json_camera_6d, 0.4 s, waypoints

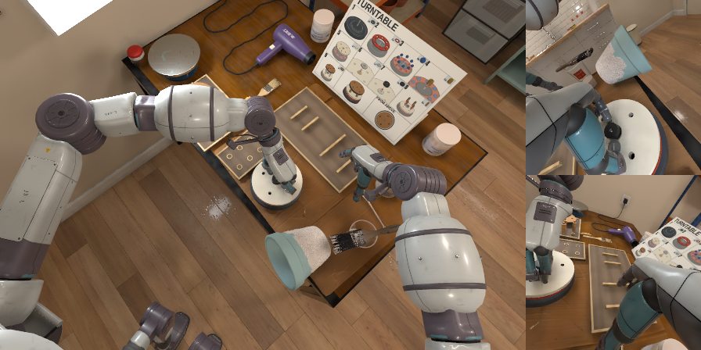R 262 -1 877, -16 37 91, -21 -92 34, 85, tips 21 -14 152, 21 130 153, 9 54 93. L 48 14 934, -1 33 94, -66 -71 25, 23, tips 24 -28 133, 25 -89 135, 9 -54 92. Base. Camera 1695, -1 -34 -94
{"right": {"position": [0.262, -0.001, 0.877], "rotation": [-0.965, 0.140, -0.222, -0.211, -0.917, 0.337], "gripper": 0.085, "thumb": [0.021, -0.014, 0.152], "index": [0.021, 0.130, 0.153], "middle": [0.009, 0.054, 0.093]}, "left": {"position": [0.048, 0.014, 0.934], "rotation": [-0.750, 0.621, -0.228, -0.661, -0.709, 0.245], "gripper": 0.023, "thumb": [0.024, -0.028, 0.133], "index": [0.025, -0.089, 0.135], "middle": [0.009, -0.054, 0.092]}, "base": [0.000, 0.000, 0.000]}

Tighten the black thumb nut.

{"right": {"position": [0.262, 0.000, 0.877], "rotation": [-0.965, 0.140, -0.221, -0.211, -0.917, 0.337], "gripper": 0.085, "thumb": [0.022, -0.013, 0.152], "index": [0.021, 0.130, 0.153], "middle": [0.009, 0.054, 0.093]}, "left": {"position": [0.047, 0.013, 0.933], "rotation": [-0.247, 0.913, -0.325, -0.969, -0.228, 0.096], "gripper": 0.024, "thumb": [0.025, -0.027, 0.133], "index": [0.025, -0.089, 0.135], "middle": [0.009, -0.054, 0.092]}, "base": [0.000, 0.000, 0.000]}
